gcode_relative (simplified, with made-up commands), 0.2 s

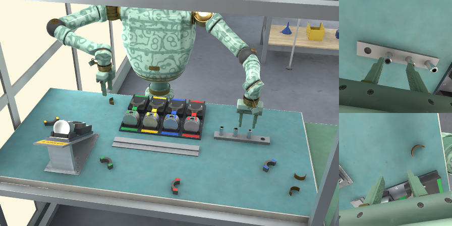R 359 -199 129, -1 1 -100, -98 18 1, 50. L 485 499 97, 0 -1 -100, -1 -100 1, 50. Base. Camera 1961 375 1152, -81 -13 -57, -16 99 1

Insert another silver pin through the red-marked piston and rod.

T2 G91 G1 X4.7 Y13.2 Z-4.4
